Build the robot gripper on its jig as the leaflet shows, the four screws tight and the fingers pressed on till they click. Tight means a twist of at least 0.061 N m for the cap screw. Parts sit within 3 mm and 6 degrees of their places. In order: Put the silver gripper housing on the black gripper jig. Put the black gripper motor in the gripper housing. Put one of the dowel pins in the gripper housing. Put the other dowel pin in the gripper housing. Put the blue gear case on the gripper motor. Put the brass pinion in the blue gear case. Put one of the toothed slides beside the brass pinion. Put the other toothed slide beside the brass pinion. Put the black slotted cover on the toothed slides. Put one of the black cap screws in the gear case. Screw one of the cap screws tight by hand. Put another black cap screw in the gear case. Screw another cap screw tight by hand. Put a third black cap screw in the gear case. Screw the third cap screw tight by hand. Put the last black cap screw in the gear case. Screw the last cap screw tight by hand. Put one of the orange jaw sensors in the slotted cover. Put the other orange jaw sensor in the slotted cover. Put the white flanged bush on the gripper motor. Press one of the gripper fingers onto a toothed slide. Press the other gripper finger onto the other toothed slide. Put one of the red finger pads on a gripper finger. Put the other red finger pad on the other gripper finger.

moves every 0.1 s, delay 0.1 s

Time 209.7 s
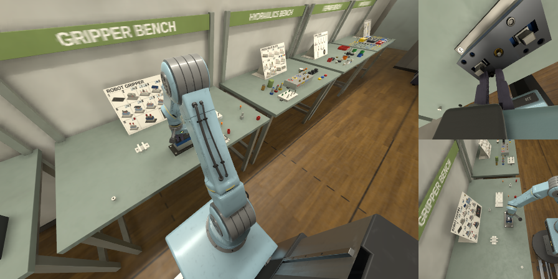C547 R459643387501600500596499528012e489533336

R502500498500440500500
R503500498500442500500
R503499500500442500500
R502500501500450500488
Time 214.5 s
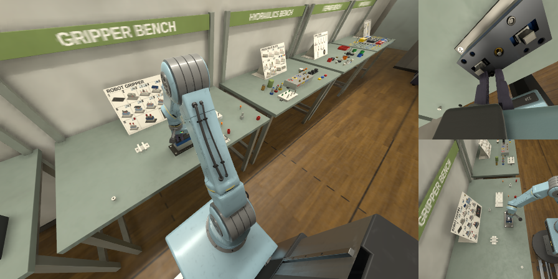C547 R459643387501600499596500528012e489533336

R502499497500441500500
R502500498500442500500
R503500500500441500500
R502500501500449500488
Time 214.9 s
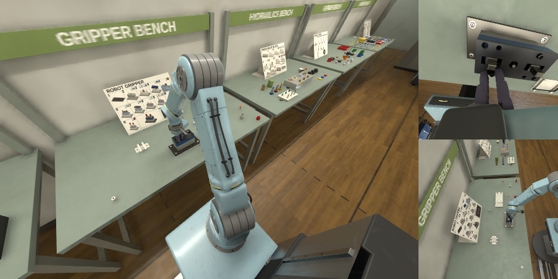C547 R460643386501600499538500592012e497533341

R501500501500491501500
R499500500500535501500
R498500501500555500500
R498500501500559499500
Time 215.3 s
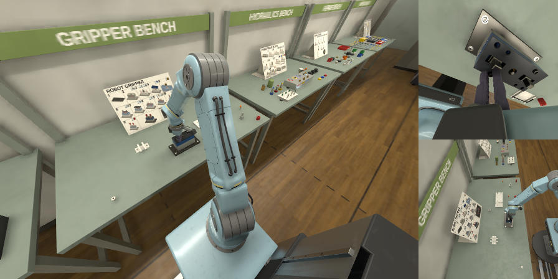C547 R460643386500600499522501597007e499534341

R498500501500560500500
R499500501500559500500
R499500501499559500500
R499500501499555500500
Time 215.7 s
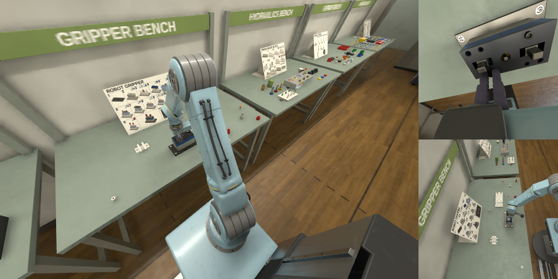C547 R460643387500600500590500544007e491533337

R499500500500534500500
R499500500
hold
hold
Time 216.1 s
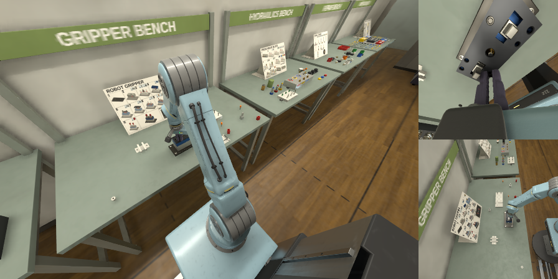C547 R460643387500600500600500492007e486533335

R498500498499475500514
R498500497499450500504
R500500498500441500500
R502500498500441500500
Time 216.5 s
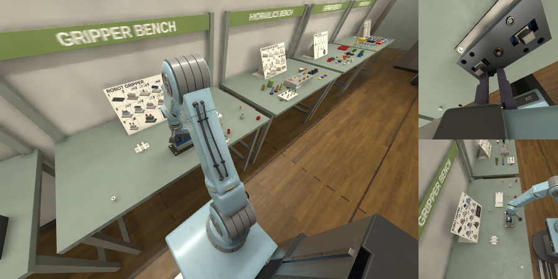C547 R459643387501600499596500528018e489533337

R502500498500441500500
R502500499500441500500
R502500499500441501500
R502500500500449501489
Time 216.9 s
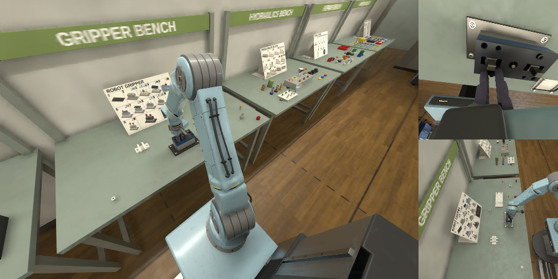C547 R460643386501600499538500592011e496534340

R501500501500490500500
R499500501500535500500
R498500500500556500500
R498500500500559500500
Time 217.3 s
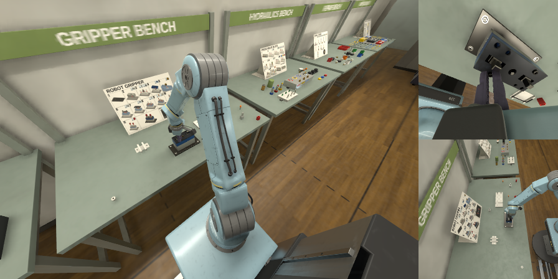C547 R460643386500600499522501598007e498534341

R498500500500560499500
R498500501499560500500
R499500501499560500500
R499500500500551500514
